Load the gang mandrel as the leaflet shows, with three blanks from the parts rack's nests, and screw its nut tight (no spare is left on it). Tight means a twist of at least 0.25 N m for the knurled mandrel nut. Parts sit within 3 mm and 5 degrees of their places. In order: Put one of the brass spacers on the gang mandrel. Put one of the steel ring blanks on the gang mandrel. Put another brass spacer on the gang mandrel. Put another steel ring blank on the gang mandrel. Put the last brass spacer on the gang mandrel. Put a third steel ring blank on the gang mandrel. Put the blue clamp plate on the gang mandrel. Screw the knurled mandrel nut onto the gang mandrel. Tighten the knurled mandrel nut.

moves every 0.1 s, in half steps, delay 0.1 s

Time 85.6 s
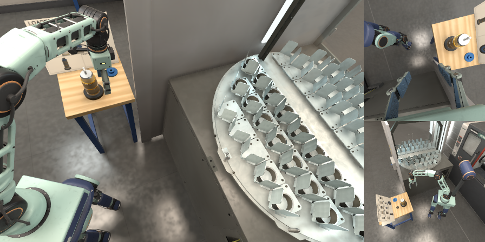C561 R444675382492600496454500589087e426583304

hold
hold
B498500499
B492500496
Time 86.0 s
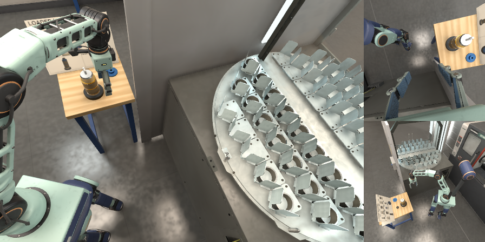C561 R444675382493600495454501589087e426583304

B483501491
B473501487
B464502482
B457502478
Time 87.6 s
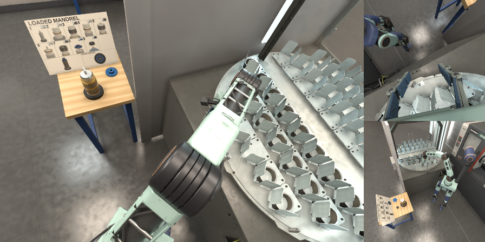C561 R560675335492600497483501598087e519583266

B454503476
R498498501 B461502480
B468501484
B476501488
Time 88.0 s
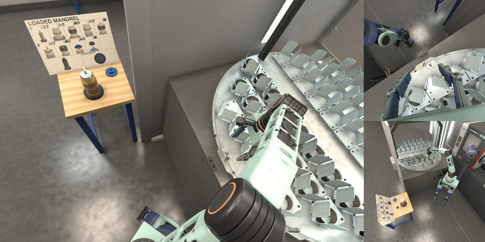C561 R585675318491600498490501599087e539583253

B485501492
R498500501
hold
hold
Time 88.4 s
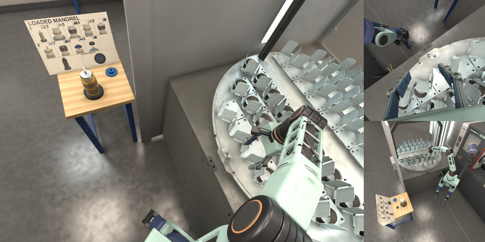C561 R594675311491600499493501600087e546583247

R517502495500496500500 B499500500
R539506489501490502500
R564510483501484504500
R582512478499480503500
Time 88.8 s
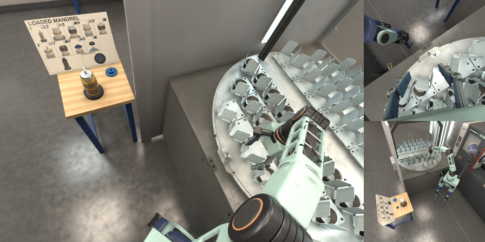C561 R597675311491600498489501599087e548585248

R595514473499476503500
R601516472501474504500
R597516474501476504500
R585514476501480502500
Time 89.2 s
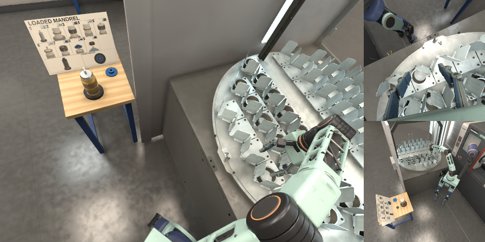C561 R617678305488599496472500596087e561595250

R564512483500484500500
R540508488500490500500
R521502494499494498500
R510500498
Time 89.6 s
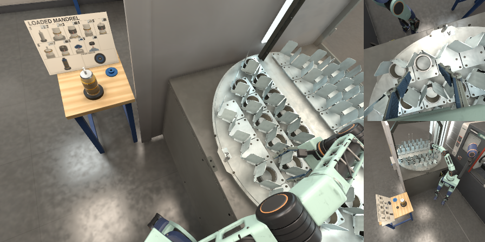C561 R631680301487599495460500592087e571607253

hold
R500500500500500500500
R500500500
hold
hold
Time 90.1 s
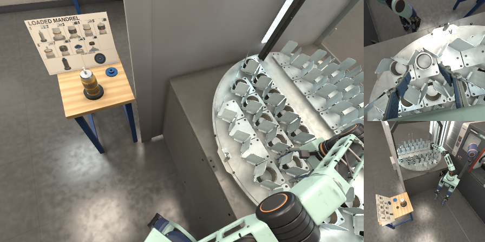C561 R633680301487599494459500591087e571608253

R495516498e503496490
R492532497
R492552497
R493566499
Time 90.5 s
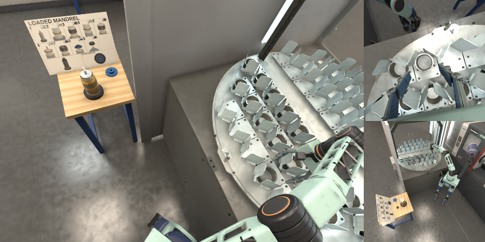C561 R632685301487599494459500591087e572607252

R497568499
R502556499
R503546501
R501536504
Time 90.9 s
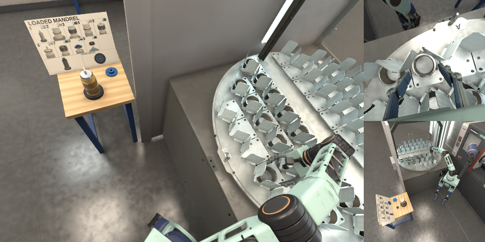C561 R631698300487599494459500591087e573610252

R501534502
R503528501
R502516499
R500504500
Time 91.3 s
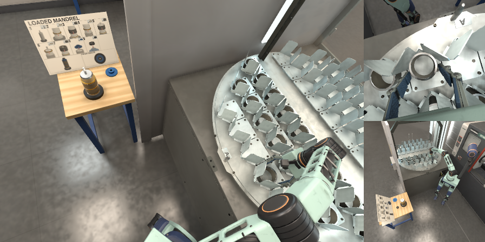C561 R632705301487599494459500591087e574612253

hold
hold
R497500499500500500494
R495500498
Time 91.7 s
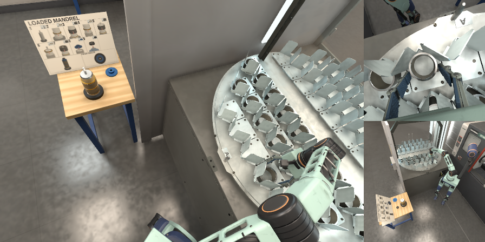C561 R632705301487599494459500591087e574612253

R493498499
R493498499
hold
hold
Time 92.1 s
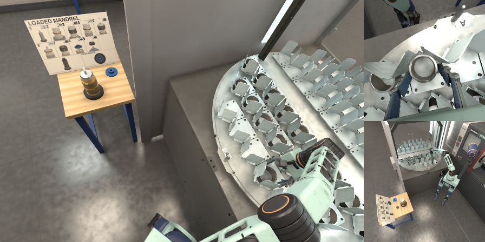C561 R630705300488599494459500591081e574611252

R500500500500500500485
hold
hold
hold
R500498500
